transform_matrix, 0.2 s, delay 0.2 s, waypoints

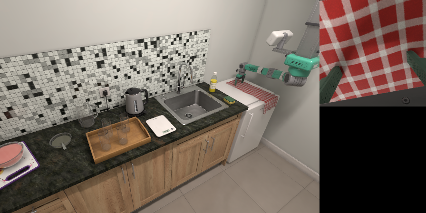R 614 -220 864, -2 0 -100, -1 -100 0, 110. Base. Camera -566 1566 1837, 72 -41 -57, -50 -87 -1
matrix: 1.000 -0.011 -0.017 0.614 -0.011 -1.000 0.001 -0.220 -0.017 -0.001 -1.000 0.864; gripper: 0.110
base: 0.000 0.000 0.000

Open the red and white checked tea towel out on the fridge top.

matrix: 1.000 -0.009 -0.005 0.633 -0.009 -1.000 0.005 -0.218 -0.005 -0.005 -1.000 0.861
